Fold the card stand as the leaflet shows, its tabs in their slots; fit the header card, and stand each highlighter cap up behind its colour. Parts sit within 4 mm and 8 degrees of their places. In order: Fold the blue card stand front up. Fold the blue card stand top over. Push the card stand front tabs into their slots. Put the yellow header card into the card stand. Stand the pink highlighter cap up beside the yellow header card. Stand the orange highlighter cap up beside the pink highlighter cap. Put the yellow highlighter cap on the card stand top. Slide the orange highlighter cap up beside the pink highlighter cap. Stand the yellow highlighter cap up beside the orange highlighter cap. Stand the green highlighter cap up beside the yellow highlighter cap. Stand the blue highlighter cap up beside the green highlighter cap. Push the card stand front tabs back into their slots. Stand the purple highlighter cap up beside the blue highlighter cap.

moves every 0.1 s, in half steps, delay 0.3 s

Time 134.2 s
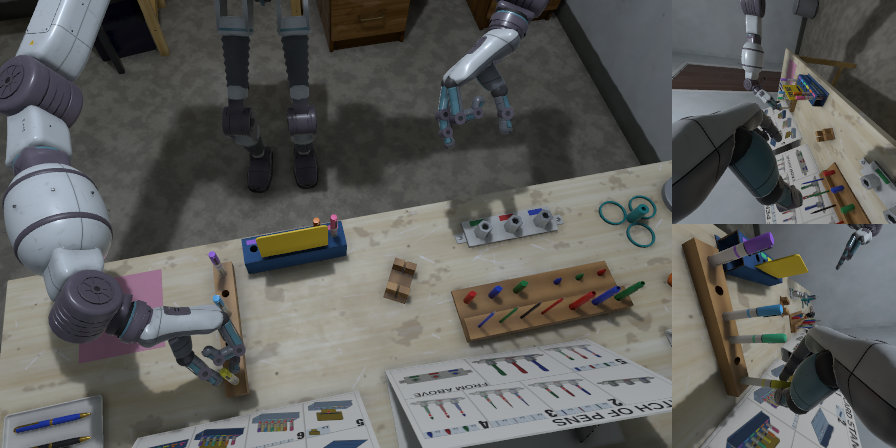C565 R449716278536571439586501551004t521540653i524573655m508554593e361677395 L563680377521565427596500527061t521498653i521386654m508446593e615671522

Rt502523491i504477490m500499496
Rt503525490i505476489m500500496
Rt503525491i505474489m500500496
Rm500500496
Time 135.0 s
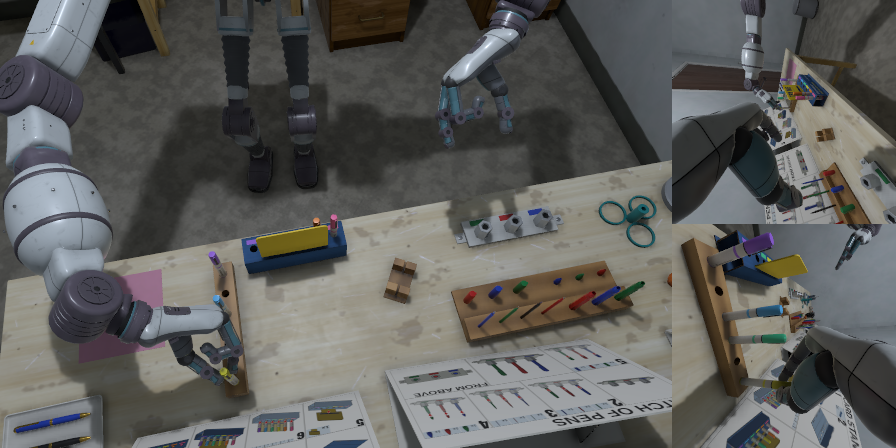C565 R449717278536571439586500551000t519543652i524570654m508554586e361677395 L563680377521565427596500527061t521498653i521386654m508446593e615671522

R504458501e493472494
R516436502
R529428515m500501498
R533438551
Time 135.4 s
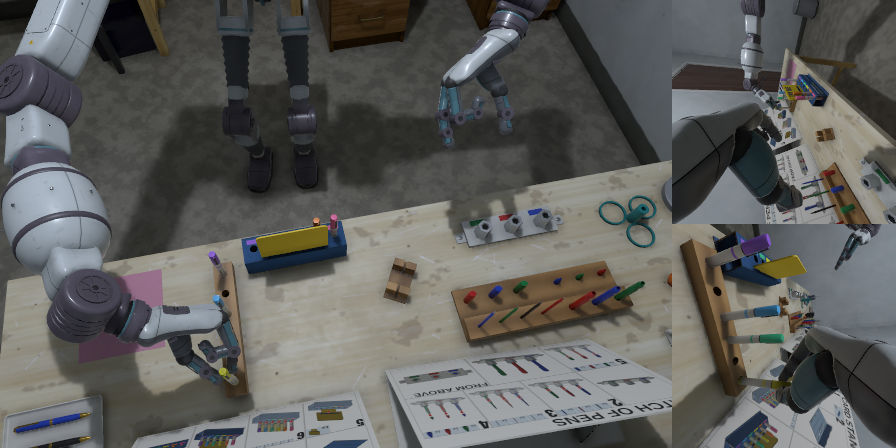C565 R449714278536571439586500551000t520542653i525570655m509554581e361677395 L563680377521565427596500527061t521498653i521386654m508446593e615671522

R521458593e418496524
R503480630498500501500e384504544
R487492648t507525491e374506556
R483500655498498499500e381504560
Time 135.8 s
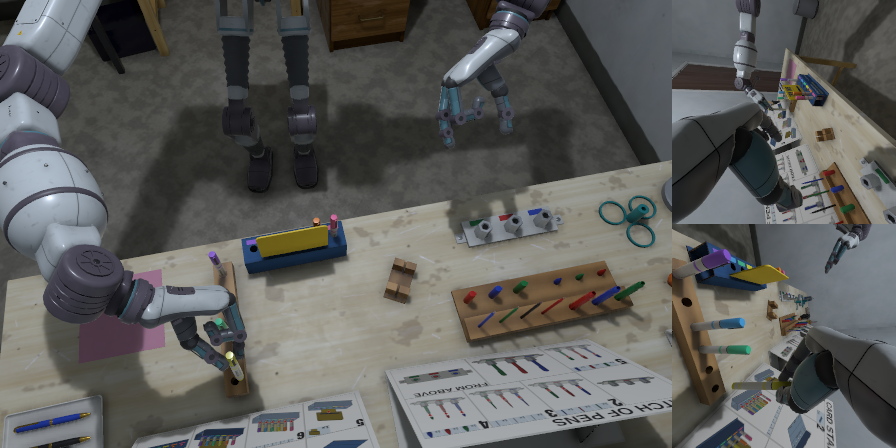C565 R455702285535571439586501551000t519543652i525570655m509555579e358671395 L563680376521565427596500527061t521498653i521386654m508446593e615671522

R485502656e393502561
R487502654500496500500e404496560
R490502653499496502500e415494559
R505502649497498503500t508526491e435488546
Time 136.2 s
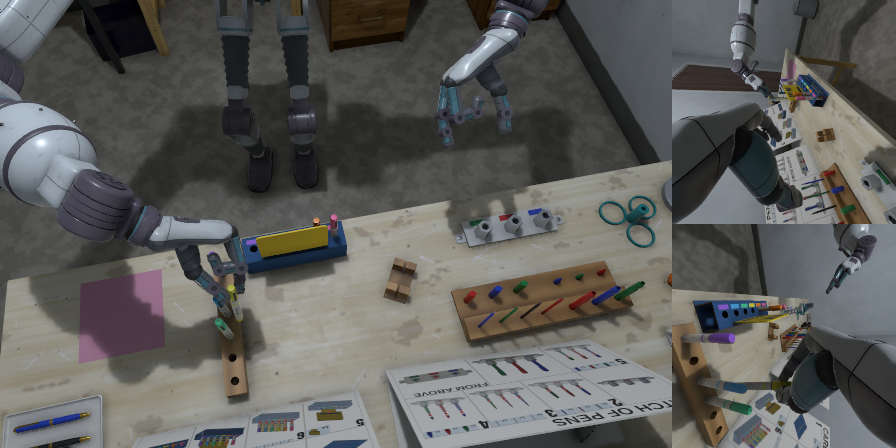C565 R453700313534569437587503550000t519543652i525570655m509555579e334671405 L562680377521564426596500527061t521498653i521386654m508446593e615671522

R529502639495498505500e463484527
R575508609491498510500
R615508570485498515500
R637514537485498516500
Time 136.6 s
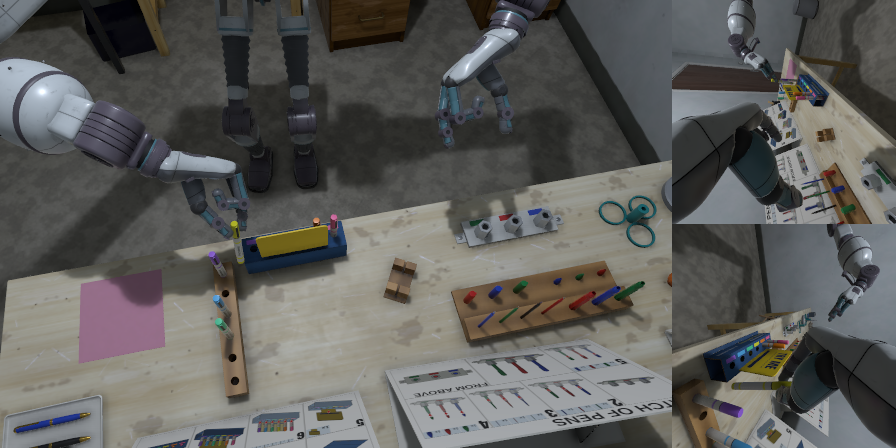C565 R452700343533568435586506550000t520543653i525570655m509555579e317669416 L562680377521564426596500527061t521498653i521386654m508446593e615671522

R629512516485498515500e615494427
R597510503489500509500e593494445
R563504497492500506500
R530500498
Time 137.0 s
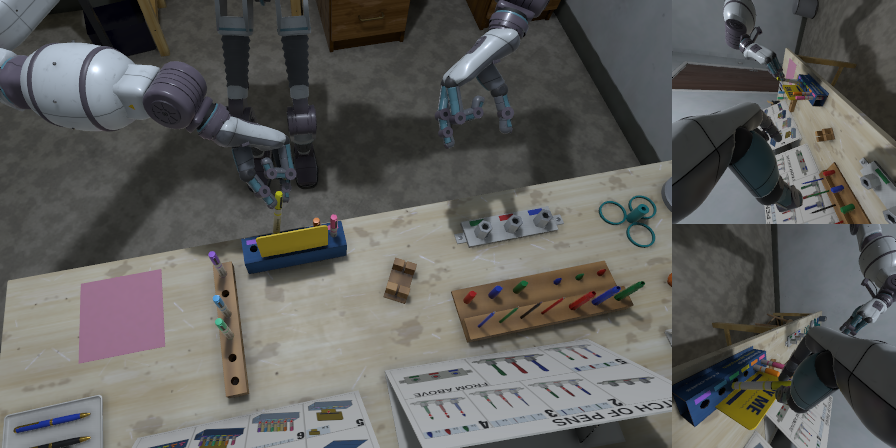C565 R474702356528565429585519550000t520543653i525570655m509555579e327667408 L563680377521565427596500528061t521498653i521386654m508446593e615671522

R511500499
hold
hold
Rt508525491i504475489
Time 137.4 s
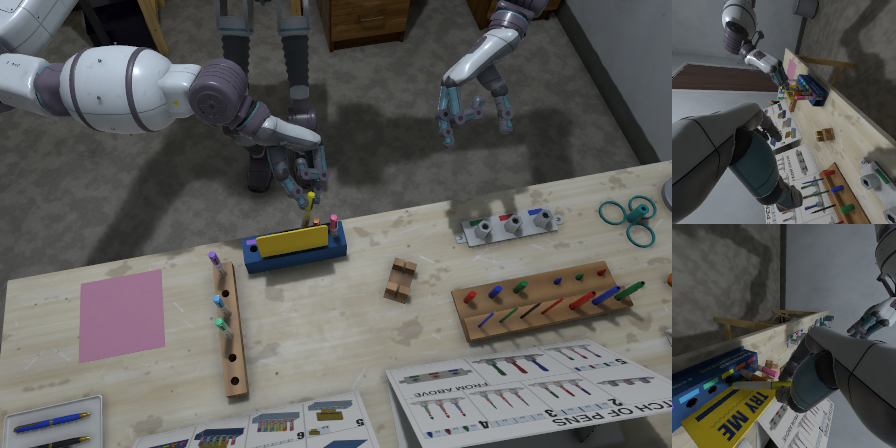C565 R486702356525562426584525549000t520543653i525570655m509555579e342666400 L563680377521565427596500527061t521498653i521386654m508446593e615671522

R500502500
R499506502
R499510504t508524491i498474488
R497512503
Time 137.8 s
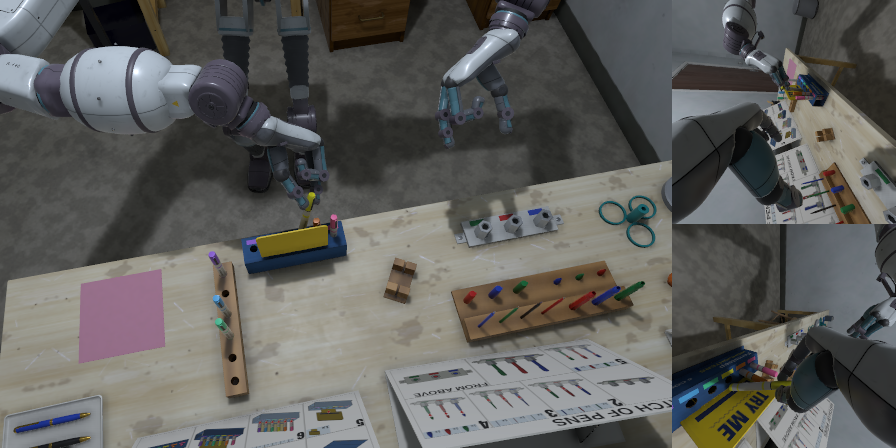C565 R486702356525562426584524549000t521544653i530570655m509555579e342666400 L563680377521565427596500527061t521498653i521386654m508446593e615671522

R497510503
R497508503t510526491i505476490
R501508504
R501510504t506526490i502475489
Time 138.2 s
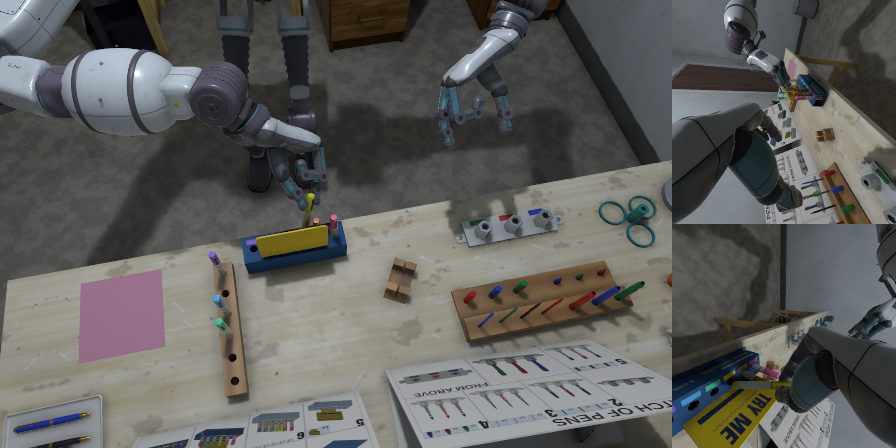C565 R486704356525562426584524549000t522543653i524570655m509555579e341667400 L563680377521565427596500527061t521498653i521386654m508446593e615671522

R499500498i495473486
Rt508523491i493472486
hold
Rt512525491i501475489
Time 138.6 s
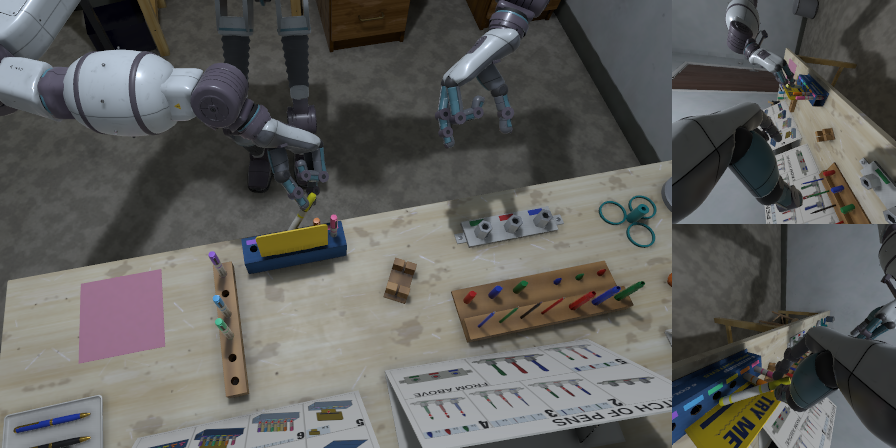C565 R486706357525563426584524549000t522545652i537569655m509555579e341669401 L563680377521565427596500527061t521498653i521386654m508446593e615671522

Ri503477490
hold
hold
Rt501525490
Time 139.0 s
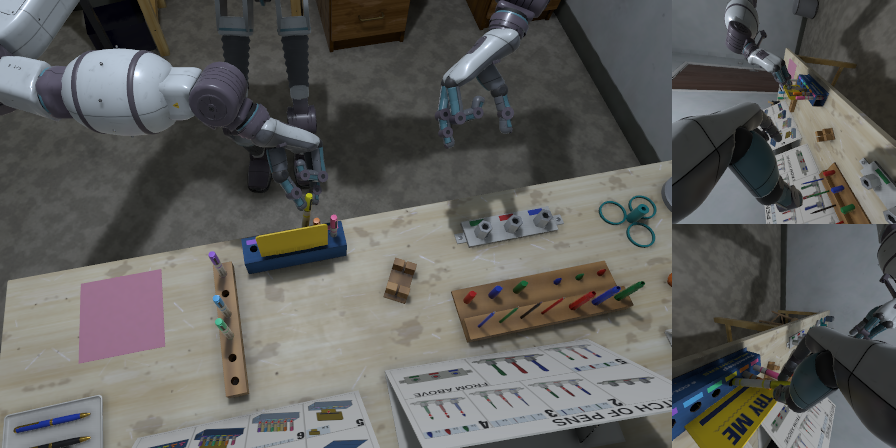C565 R485705357525562426584524549000t525542653i528570655m509555579e341668401 L563680377521565427596500527061t521498653i521386654m508446593e615671522

hold
R501498498t499525490
R499496498
R495496495
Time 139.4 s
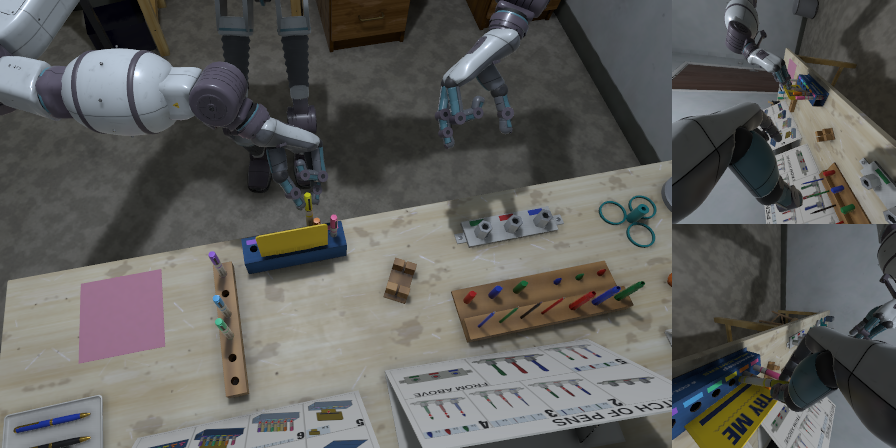C565 R485705357525562426584524549000t530543653i524570655m509555579e341668401 L563680377521565427596500527061t521498653i521386654m508446593e615671522

R493500494
R493502494t499524491i505475490
hold
R498504501t498524491i502473488
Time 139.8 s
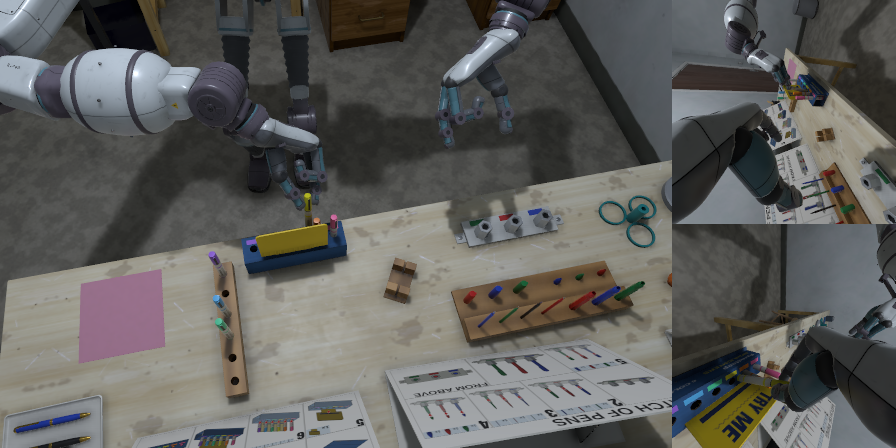C565 R485704356525562426584524549000t529543653i524571655m509555579e341668401 L563680377521565427596500527061t521498653i521386654m508446593e615671522

R501508504t502523491i495472487
R501510504t508523491
R503508503t510518494i500480492m500501499
R501506502t508514496i501488495
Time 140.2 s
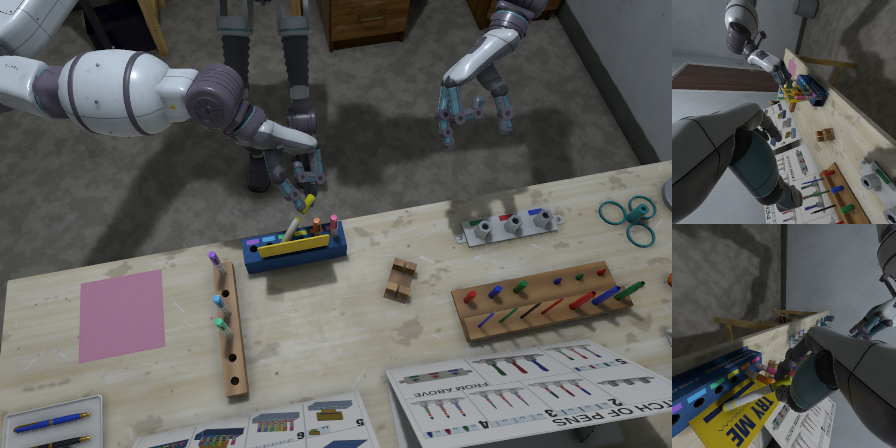C565 R484705356525562426584524549000t519545652i530570655m509555579e340668401 L563680377521565427596500527061t521498653i521386654m508446593e615671522

Ri502487495
R500500500t503517494i502484494
Rt503518494i503482493
hold
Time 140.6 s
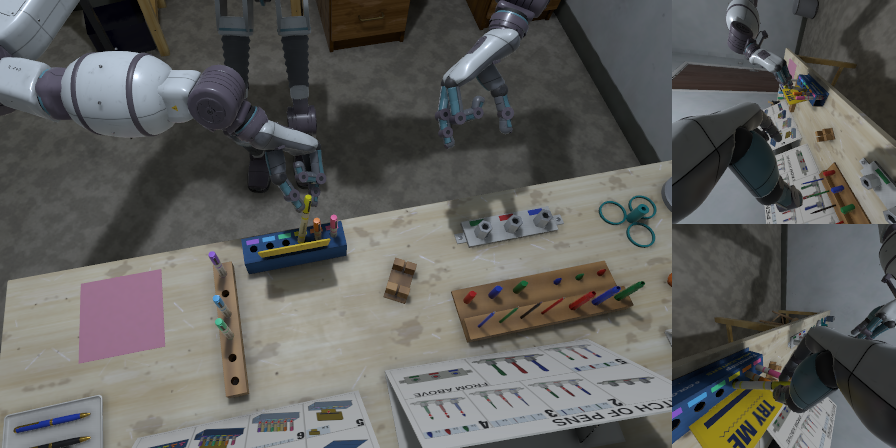C565 R484706356525562426584524549001t525542653i524571655m509556578e340669401 L563680377521565427596500527061t521498653i521386654m508446593e615671522

Rt502518494i503481493
hold
hold
hold
R498498499t501519494i503480493
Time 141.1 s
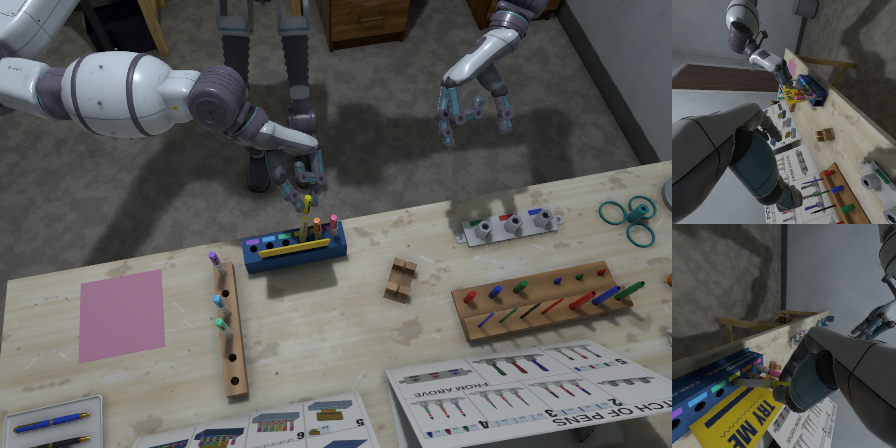C565 R484706356525562426584524549001t525543653i524571655m509556578e340669401 L563680377521565427596500527061t521498653i521386654m508446593e615671522

R500494500
R500492500t501520493i504479491
R500492500
R499494498t501521493i504478491
R497498495t501522492
R497502497i504477491
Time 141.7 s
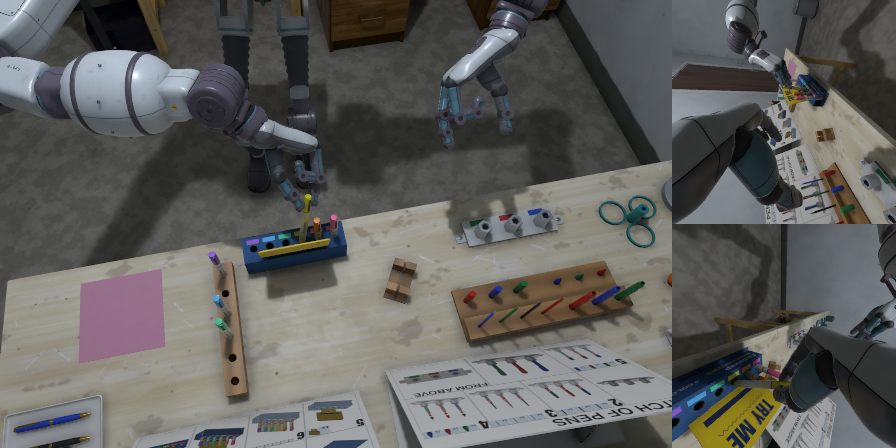C565 R484705356525562426584524549001t525543653i524571655m509556578e340668401 L563680377521565427596500527061t521498653i521386654m508446593e615671522

R500506500
R501508502t502523492i504476490
R503508505i502475489
R501508504
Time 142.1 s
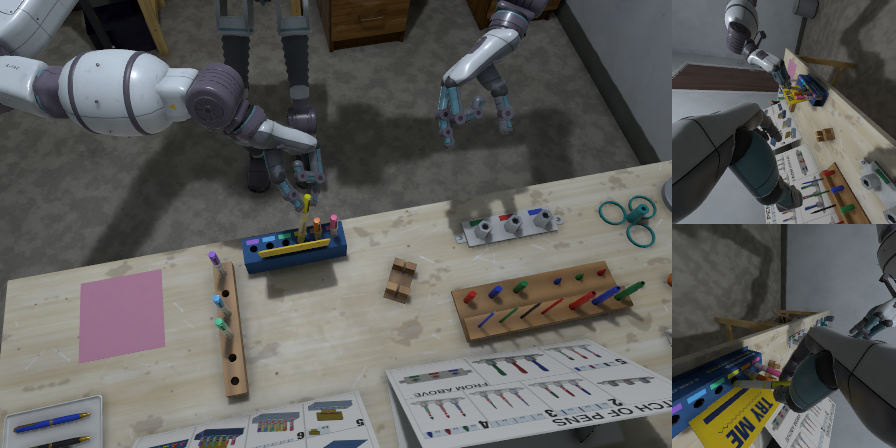C565 R484705356525562426584524549000t524543653i525571655m509556578e340668401 L563680377521565427596500527061t521498653i521386654m508446593e615671522

R501508502t504524491i496474488
Rt503516494i493489495m500500501
Rt504515494i495488494
Rt504492504i495509503m500498515
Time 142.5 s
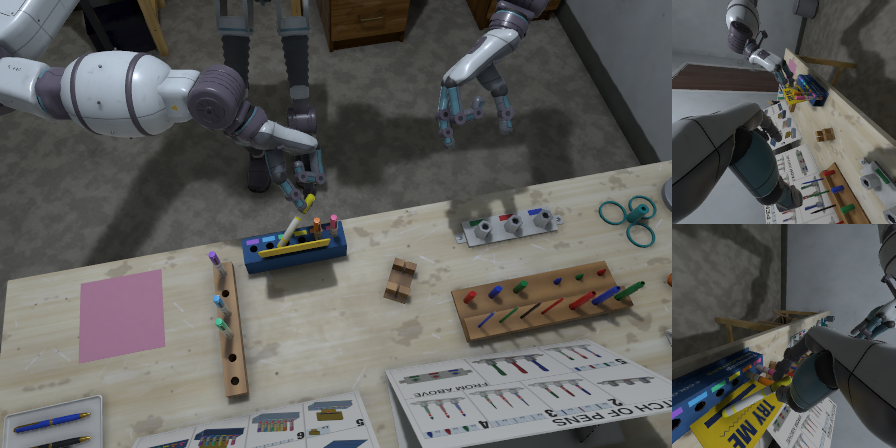C565 R484706356525562426584524549000t521552650i535558651m509556578e340669401 L563680377521565427596500527061t521498653i521386654m508446593e615671522

Rt505495504i496505503
Rt504497503
Rt503503501
Rt502509497i501491497m500500499
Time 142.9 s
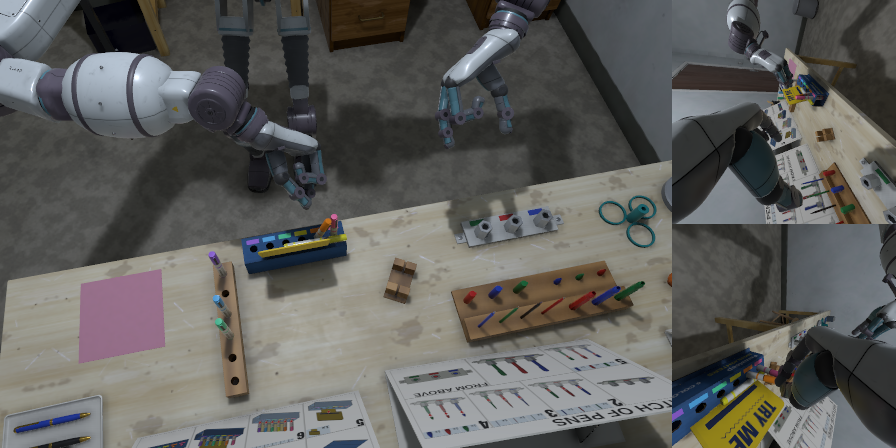C565 R484707356525562426584524549000t517553650i530561652m509555582e340670401 L563680377521565427596500527061t521498653i521386654m508446593e615671522

Rt503519493i503481492m500499496
R500498500t504527489i505473488
R500494500m500500496
R500490500m500500496
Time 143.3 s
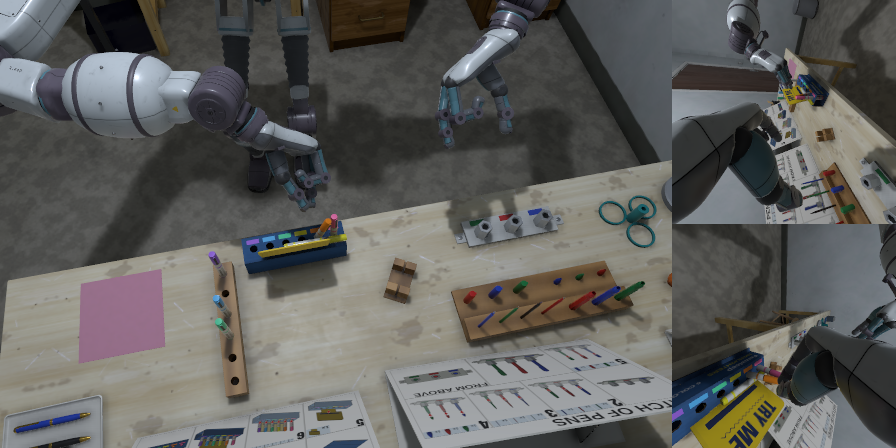C565 R484707356525562426584524549000t520550653i525565655m509554592e340670401 L563680377521565427596500527061t521498653i521386654m508446593e615671522

R500490500m500500496
R499494504m500500496
R496498507m500500496
R495500509m500500496
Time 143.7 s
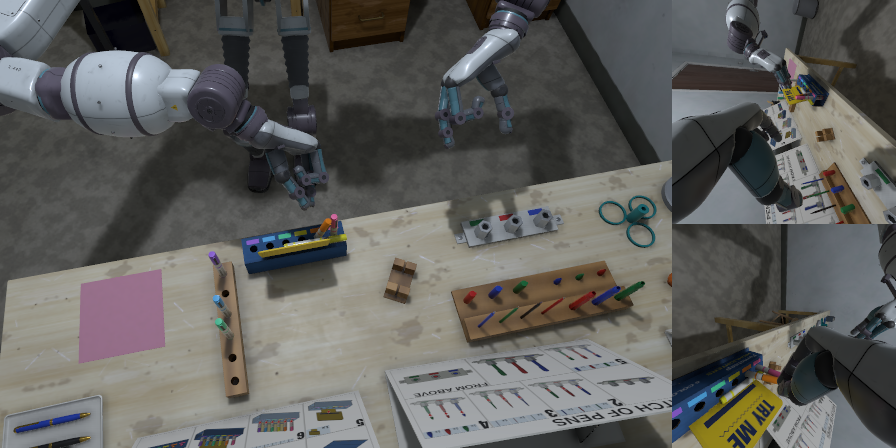C565 R484706356525562426584524549000t520552653i526564655m509554586e340669401 L563680377521565427596500527061t521498653i521386654m508446593e615671522

R495502511m500500497
R495502511m500501497
R495502509
R498502508m500502498
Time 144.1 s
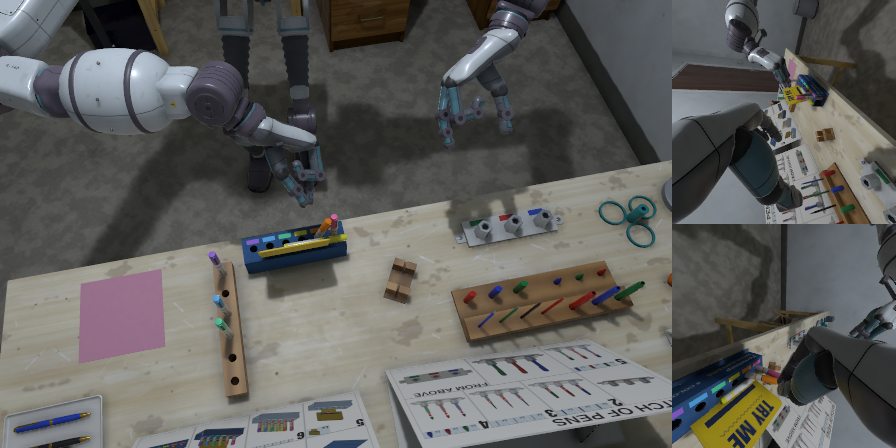C565 R484705358525562426584524549000t520552653i526564655m509554581e339669401 L563680377521565427596500527061t521498653i521386654m508446593e615671522

R500506506m500501499
R500508506
R501508504
R499508502
